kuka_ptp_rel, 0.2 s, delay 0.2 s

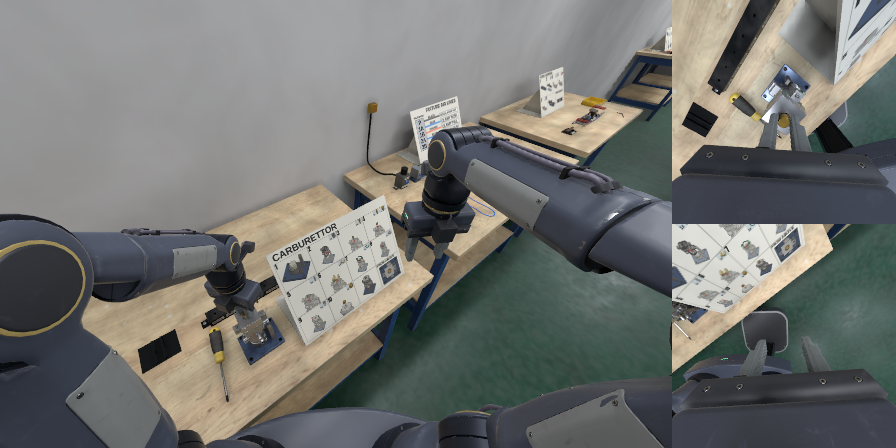R joints -72 11 -64 97 -10 82 7, 384 -205 367, 0 0 -100, 6 -100 0, 50. L joints -43 23 -43 119 -6 45 -16, 379 198 182, 0 0 -100, -39 -92 0, 17. Torso joints 593. Base. Camera 55 -5 772, 72 -4 -69, -6 -100 0

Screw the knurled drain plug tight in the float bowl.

R: PTP_REL {A1 0.04, A2 0.03, A3 0.00, A4 0.06, A5 0.02, A6 -0.08, A7 -0.03}
L: PTP_REL {A1 3.12, A2 -0.56, A3 3.65, A4 -0.14, A5 -1.70, A6 0.25, A7 -20.04}
L: GRIP(11.9)
